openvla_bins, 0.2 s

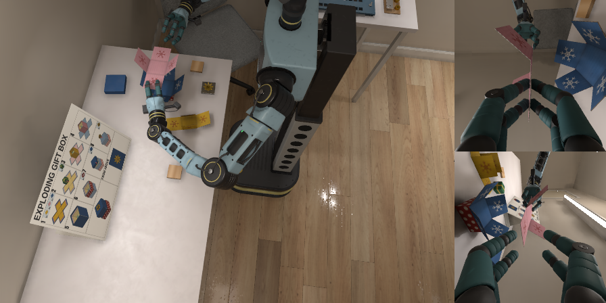R -238 -473 1393, -40 86 -33, 2 -35 -94, 40, tips 18 -28 131, 19 28 131, -19 28 131, -19 -28 131. L -285 -258 1305, -20 -89 41, -3 43 90, 0, tips 18 5 131, 19 -6 131, -19 -7 131, -19 4 131. Base. Camera 2118, 2 -37 -93

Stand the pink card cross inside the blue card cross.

124 137 126 124 126 129 90 128 128 128 128 128 128 128 128 128 128 128 128 128 128 128 128 128 128 1 128 128 128 128 128 128 128 128 128 128 128 128 128 128 128
